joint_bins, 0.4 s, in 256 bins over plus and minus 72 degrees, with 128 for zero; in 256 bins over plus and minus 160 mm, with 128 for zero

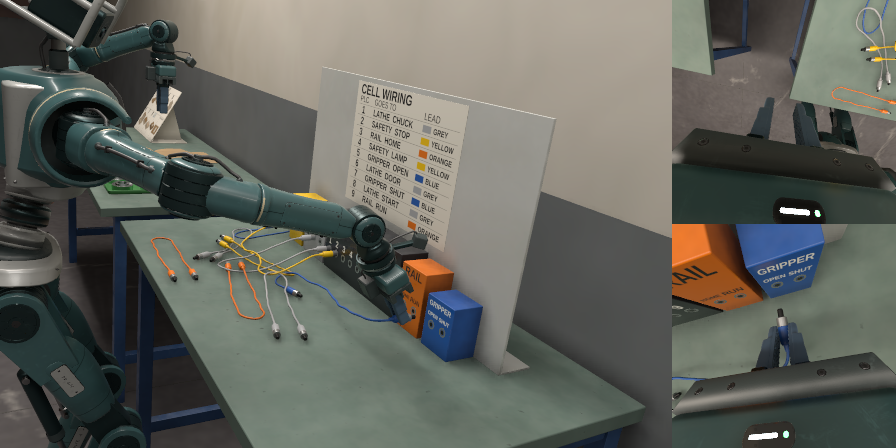R joints 84 72 -97 66 -84 48 -5, 562 -568 81, 50 -1 -86, -4 -100 0, 13. L joints 150 76 -120 116 115 -110 40, 328 359 314, 0 0 -100, 0 -100 0, 28. Torso joints 410. Base. Camera -97 -1420 572, 48 83 -29, 88 -47 11

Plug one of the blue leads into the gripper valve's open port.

123 121 129 117 135 125 118 0 128 128 128 128 128 128 128 65 128 128 128 128
